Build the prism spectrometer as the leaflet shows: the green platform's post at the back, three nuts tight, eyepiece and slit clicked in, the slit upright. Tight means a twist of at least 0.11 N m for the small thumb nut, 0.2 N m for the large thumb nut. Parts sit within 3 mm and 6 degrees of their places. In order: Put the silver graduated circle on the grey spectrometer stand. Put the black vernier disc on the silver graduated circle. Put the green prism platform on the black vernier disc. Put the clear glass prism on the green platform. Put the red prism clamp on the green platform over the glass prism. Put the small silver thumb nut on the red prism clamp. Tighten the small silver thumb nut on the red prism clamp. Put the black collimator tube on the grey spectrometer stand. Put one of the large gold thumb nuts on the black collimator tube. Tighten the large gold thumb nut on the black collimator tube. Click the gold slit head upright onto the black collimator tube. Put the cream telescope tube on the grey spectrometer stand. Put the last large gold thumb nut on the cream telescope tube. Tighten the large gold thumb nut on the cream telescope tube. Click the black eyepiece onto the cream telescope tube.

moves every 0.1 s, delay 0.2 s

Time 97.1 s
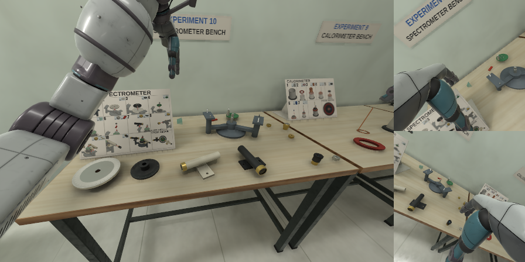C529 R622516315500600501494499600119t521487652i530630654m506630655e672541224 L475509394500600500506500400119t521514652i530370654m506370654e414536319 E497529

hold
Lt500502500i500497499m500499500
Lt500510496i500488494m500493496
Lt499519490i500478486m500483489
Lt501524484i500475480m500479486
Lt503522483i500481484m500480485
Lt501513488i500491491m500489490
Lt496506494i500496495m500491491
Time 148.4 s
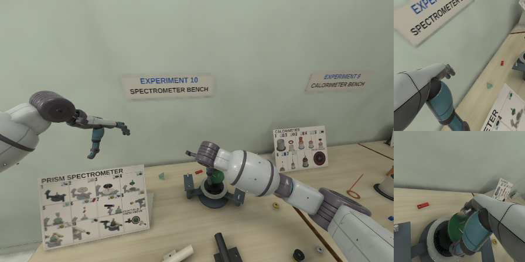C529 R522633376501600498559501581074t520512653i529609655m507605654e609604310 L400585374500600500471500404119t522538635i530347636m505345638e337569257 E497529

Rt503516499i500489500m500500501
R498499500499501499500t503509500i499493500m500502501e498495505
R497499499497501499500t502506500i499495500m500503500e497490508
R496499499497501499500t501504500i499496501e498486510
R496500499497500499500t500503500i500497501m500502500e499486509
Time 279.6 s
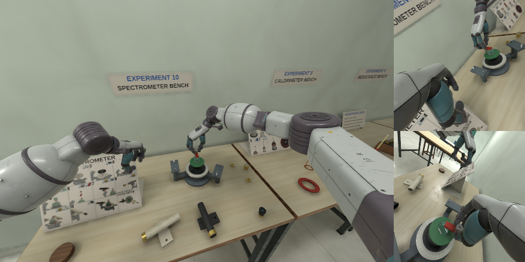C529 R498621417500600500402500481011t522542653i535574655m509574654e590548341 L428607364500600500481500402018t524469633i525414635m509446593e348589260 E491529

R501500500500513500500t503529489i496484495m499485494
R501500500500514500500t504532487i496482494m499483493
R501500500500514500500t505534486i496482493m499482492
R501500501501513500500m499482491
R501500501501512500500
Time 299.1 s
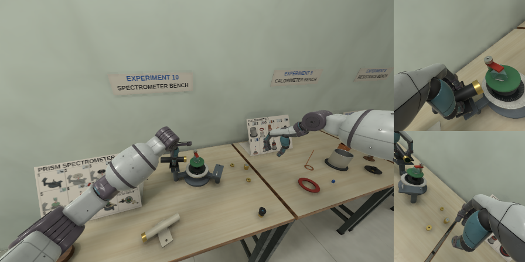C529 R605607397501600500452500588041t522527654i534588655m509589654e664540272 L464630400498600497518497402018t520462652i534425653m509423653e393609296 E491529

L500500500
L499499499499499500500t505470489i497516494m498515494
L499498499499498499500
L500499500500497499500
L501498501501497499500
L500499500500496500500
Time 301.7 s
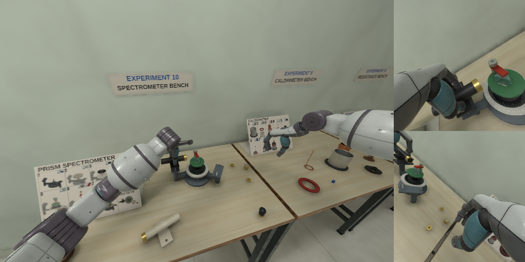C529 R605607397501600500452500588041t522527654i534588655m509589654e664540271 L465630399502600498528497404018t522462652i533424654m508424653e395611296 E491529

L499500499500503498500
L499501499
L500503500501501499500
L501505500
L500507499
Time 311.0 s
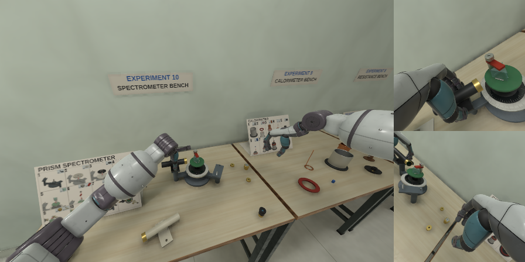C529 R605607397501600500452500588041t522527654i534589655m509588654e664540272 L465636399505600501524500403052t521479653i533406654m509406654e394615292 E491529

Rt500467497i491528497m500477450
Rt501476496i493519495m502489465
Ri495509497m501499482
Rm501500492
Rm500500495 Lm500498501
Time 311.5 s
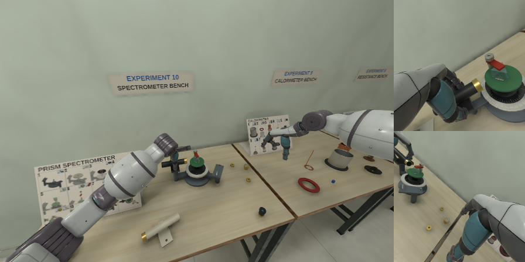C529 R605607397501600500452500588082t521489652i523627654m508554599e664540272 L465636399505600501524500403052t521478653i533406654m509406654e394615291 E491529

hold
hold
hold
hold
R494506500500502500500 L500497501
R487514501500504500500t499508502i499498501 L500492500
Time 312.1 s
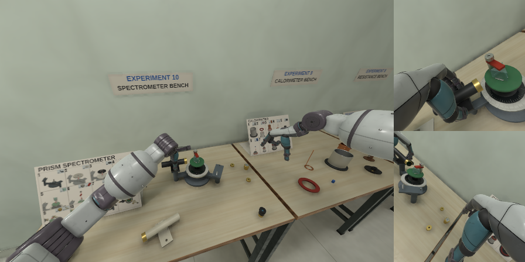C529 R605607397501600500452500588086t522486651i522630653m508554593e664540272 L465636399505600501524500403052t521478653i533406654m509406655e394615292 E491529

R480527501500507500500t499512502i499495502 L498482499
R475538500500509500500t500514502i500492502 L495473496m500501499
R474546500500511500500t500512500i500490501 L487468488500499500500
R474549500500512500500t500510500i500491500e490503521 L478469479499497500500
R476551499501512500500t500510500i500493499e488504524 L470474471499497501500
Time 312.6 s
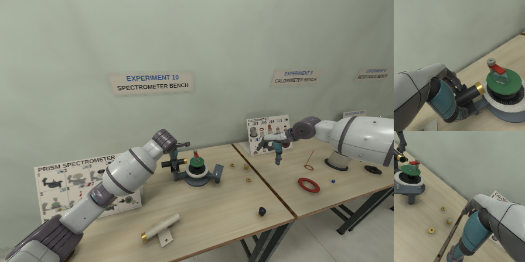C529 R596620397500600500462501593068t521499654i522621655m508554593e661541278 L463627397505600502524500403052t521478653i533406654m509405655e391612292 E491529

R478551499501511500500t500510500i500493499 L465479466499497501500e467493480
R484551499501509500500t500511500i500491500 L461486463499497501500e465495475
R489544500501508500500t500510500i500490500 L460485463499496501500e466494472
R494533499t500509500i500489500 L461488462498496501500e467494470
R498520499501502500500t500507500i500489500 L461489461498497501500e467493467
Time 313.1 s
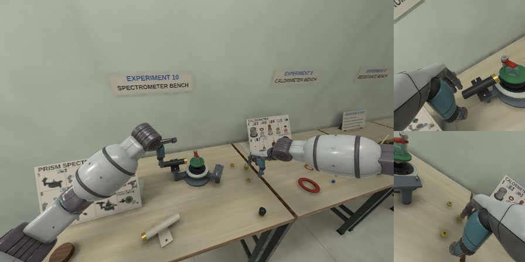C529 R585646398500600500481500598046t521515653i522608655m508554593e655545290 L446615380503600502529501404052t521478653i533406654m509405654e375609281 E491529

R500510499t500501500i500490500 L461491461498497501500e467493465
Rt500501500i500495500 L460492461498497501500e467491463
R500500500t500501500i500497500 L460494461498496501500e467490460
Rt501513498i501488498m500500497 L460495462499496501500e467486456
Rt500501500i500499500m500501500 L461496463499497501500
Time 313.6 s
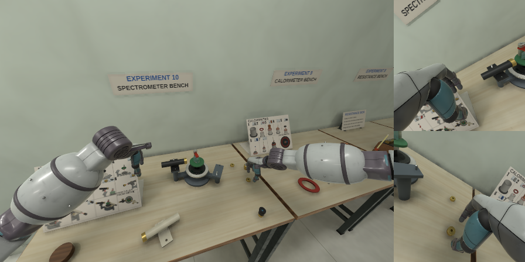C529 R584654398500600500485500599032t521521654i522594655m508554593e653548292 L425609360501600501535501406052t521478653i533406654m509405654e357605261 E491529

Rm500500501 L463497465499497500500
L472499473498497500500
Rt500498500 L482499483
L492500493
hold
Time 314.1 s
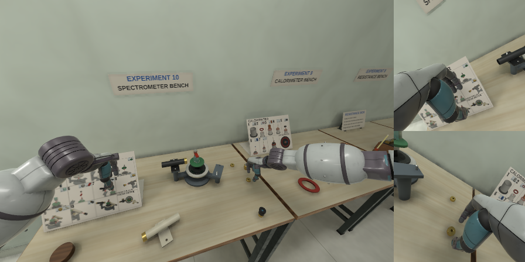C528 R584654398500600500485499599030t521523653i522592655m509554593e654548292 L408607343501600500540500408052t521478653i533406654m509405654e344597241 E491529

hold
L500499500
hold
L500500499
hold
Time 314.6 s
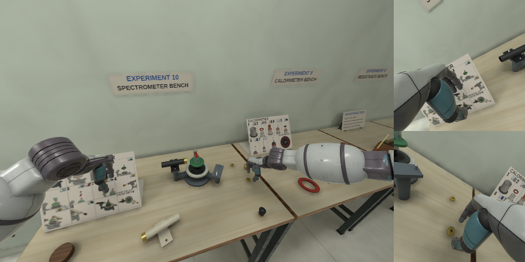C529 R584654398500600500485500599030t521523653i522593655m509554593e653547292 L406607341501600499540499408052t521478653i533406654m509405654e343596240 E491529

R501500500 L500501500
hold
hold
hold
R497506500
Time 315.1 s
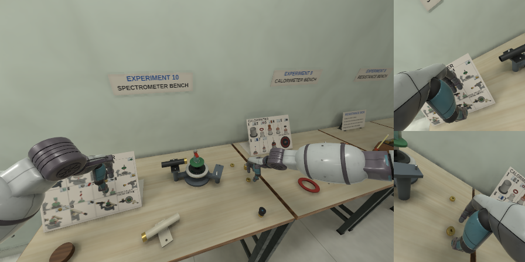C529 R584654398500600500485500599030t521523653i522593655m509554593e653547292 L406607341501600499540499408052t521478653i533406654m509405654e343596239 E491529

R494512501499500499500
R494519502 L500500500
R496522502
R498519500
R499512500
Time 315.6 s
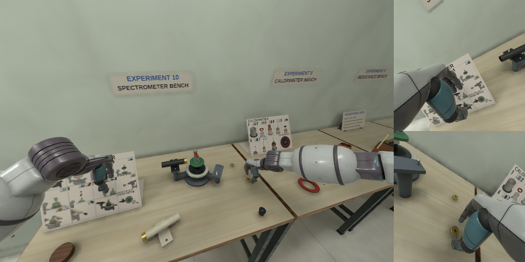C529 R582661398501600499484501599030t521523653i522593655m509554593e651550296 L406607341501600499540499408052t521478653i533406654m509405654e344596239 E491529

R500505500
hold
hold
hold
hold
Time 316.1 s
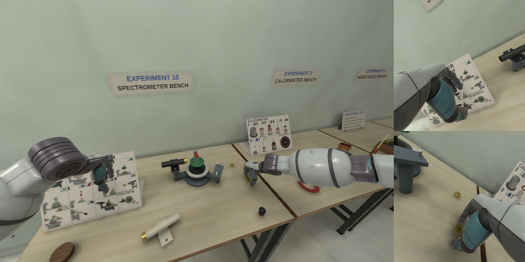C529 R582665398501600500485500599030t521523653i522593655m509554593e650552297 L406607341501600499540499408052t521478653i533406654m509405654e343596240 E491529

Rt500502500i500498500
Rt500506500i500495500 L500500500
hold
Rt500505500i501494500
Rt500504500i501494500
Rt500503500i501494500
Rt500504500i501494500
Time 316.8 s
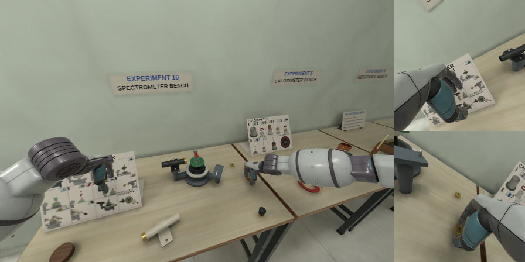C529 R582664398500600500485500599021t522530653i522589655m509554593e650552296 L406607341501600499540499408052t521478653i533406654m509405654e343596239 E491529

Rt500504500i501494500
Rt500504500i501494500
Rt500504500i501493500
Rt499504500i500493500
Rt499504500i500493500
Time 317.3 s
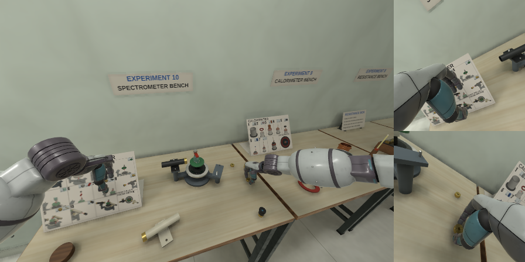C529 R582664399500600500485500599013t522535653i523582655m509554593e650552296 L406607341501600499540499408052t521478653i533406654m509405654e343596239 E491529

Rt500502499i500495498m500500499
Rt501507498i501491497m500500497
Rt502511497i502487496m500499496
Rt502512497m500500496
Rt502512497m500500496
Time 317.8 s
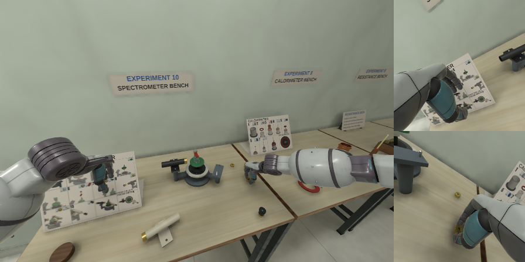C529 R582664398500600500484500599010t521536653i523579655m509554591e650552296 L406607341501600499540499408052t521478653i533406654m509405654e343596239 E491529

Rm500500496
Rm500500496
Rm500500496
hold
Rt501509498i501491498m500500498
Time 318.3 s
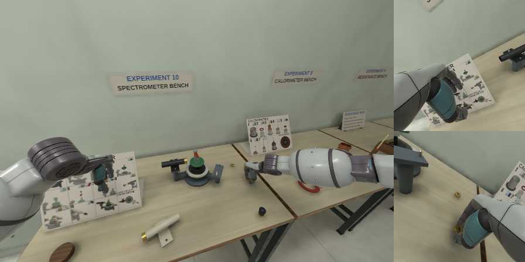C529 R582664398500600500484500599010t521537653i523579655m509554584e650552296 L406607341501600499540499408052t521478653i533406654m509405654e343596239 E491529

Rt500503499i500497499m500500501
Rt500499500i500501500m500500502
hold
Ri500501500
Rt501500500i500502500
Rt500497500i499504500
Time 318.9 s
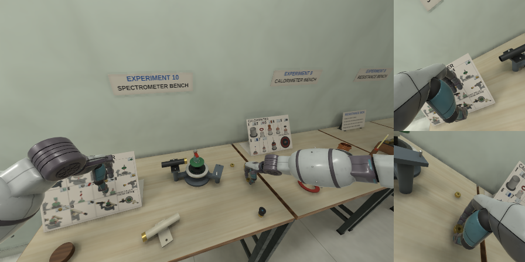C528 R582664398500600500484500599012t521535653i523580655m509554585e650552297 L406607341501600499540499408052t521478653i533406654m509405654e343596240 E491529

Rt500494500i499508500m500500502
Rt500494500i499509500m500499504
Rt500497500i499508500m500499504
Rm500499504
R500503500t500501500m500500503
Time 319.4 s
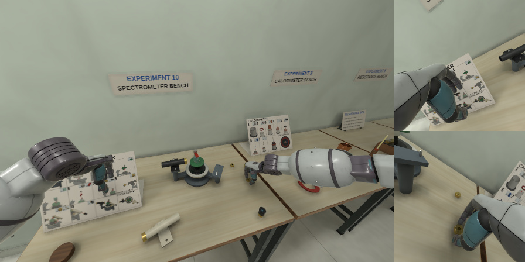C529 R582665398500600500484500599021t521529653i523586654m509554588e650552296 L406607341501600499540499408052t521478653i533406654m509405654e343596240 E491529

R500505500
R500505500m500501502
Ri499502501
Rt500504500i500500501
Rt500505500i500497501
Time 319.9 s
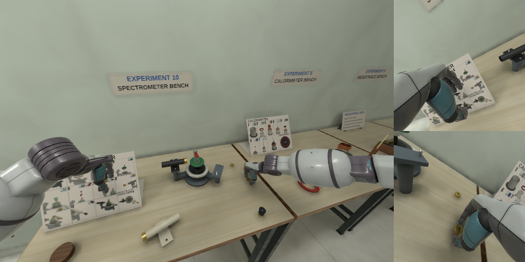C528 R582665399500600500485500599021t521530653i522588654m509554592e650552297 L406607341501600499540499408052t521478653i533406654m509405654e343596240 E491529

R500505500499500500500t500505500i500496500
Rt500504500i501495500
Rt500504500i501494500
Rt500504500
Rt500504500i501494500
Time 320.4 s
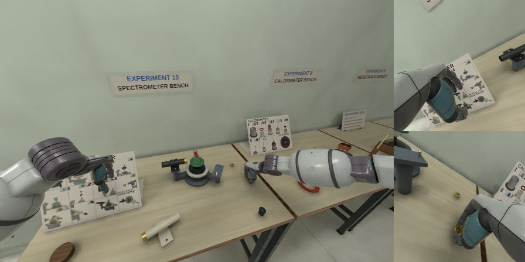C528 R582665399500600501485499599013t521536653i522585655m509554592e650552297 L406607341501600499540499408052t521478653i533406654m509405654e343596240 E491529

Rt500504500i501493500
Rt500499500i501492500
Rt500502499i501494498
Rt501507498i502490497m500500498
Rt501512497i502486496m500499496
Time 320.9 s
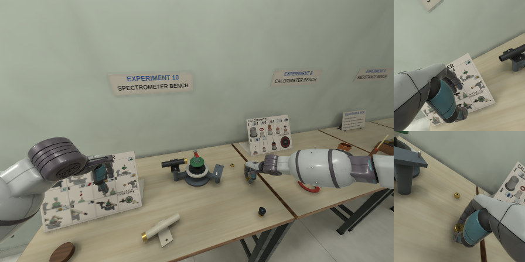C528 R582664399500600501485499599011t521538653i523583656m509554592e650552297 L406607341501600499540499408052t521478653i533406654m509405654e343596240 E491529

Rt501512497
Rm500500496
Ri502486497m500500496
Rm500500496
R501504498m500500496
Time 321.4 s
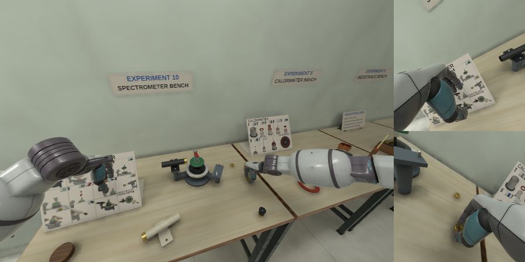C528 R581664399500600501485499599008t522540653i523583655m509554587e650552297 L406607341501600499540499408052t521478653i533406654m509405654e343596240 E491529

R501503498
Rm500500496
hold
hold
R500499498m500501498
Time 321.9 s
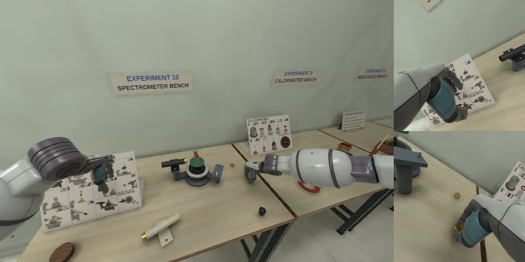C529 R582664399500600501485499599008t522540653i523582655m509554581e650552296 L406607341501600499540499408052t521478653i533406654m509405654e343596239 E491529

R499494499
R494482501499503500500
R488470502500507500500m500501499
R478463502500511499500e496488507
R470459503500513499500e490486514
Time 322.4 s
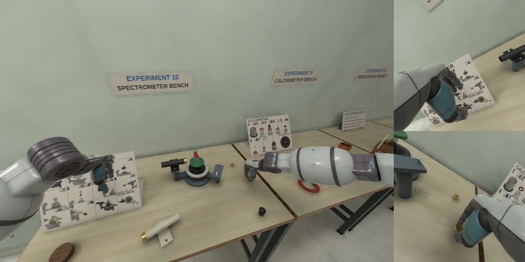C529 R579657398500600500490500599008t522539653i523582655m509555579e651550295 L406607341500600500540499408052t521478653i533406654m509405654e343596239 E491529

R465458505499515499500e485487520
R462459506499516499500e481487524
R460463504499516499500e476488529 L500503500500500500500
R459463505500516499500e474486530
R457464505500516499500e468486533 L500500500
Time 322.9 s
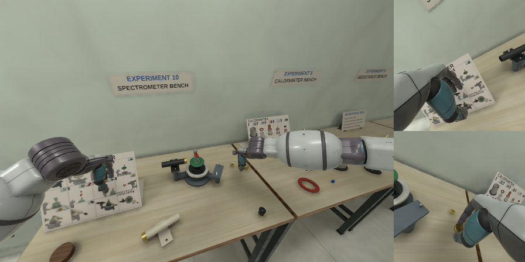C529 R561635401500600500517500598009t522539653i523581655m509555578e643544306 L406607341500600500540499408052t521478653i533406654m509405654e343596239 E491529

R456466505499516499500e464486534
R454467506499516499500e459485535
R453471506499516499500e455486535
R450474506500516499500e450487535
R449476506500516499500e446488534
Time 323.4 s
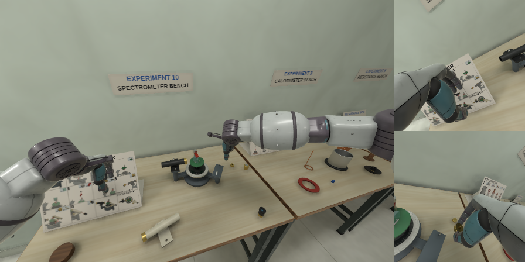C529 R538617403500600500546501589009t522539653i523581655m509555578e624536323 L406607341500600500540500408052t521478653i533406654m509405654e343596239 E491529

R447481506500516499500e442492532
R446486506500516499500e439495530
R444491506499515499500e436498527
R444498506499515499500e434503524
R445502506500516499500e433506520
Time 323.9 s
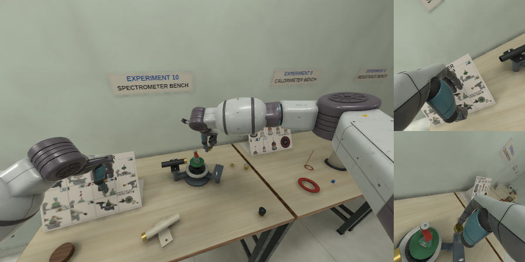C529 R510608406500600499570501571009t522539653i523581655m509555578e594533339 L406607341500600500540500408052t521478653i533406654m509405654e343596239 E491529

R446507505500516499500e433510516
R446513505500515499500e432513512
R448516505501515499500e429505507
R450521505501516499500e430507502
R453524505501516500500e433518498
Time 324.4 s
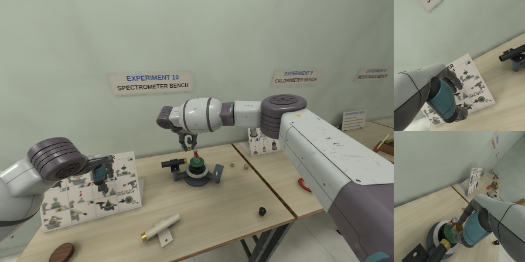C529 R481613408501600498588500548009t522539653i523581655m509555578e557537346 L406607341500600500540500408052t521478653i533406654m509405654e343596239 E491529

R459530503501514500500e442527496
R468529503501511500500e452526494
R481525502501507500500e469520495
R492515501501503500500
R499507500
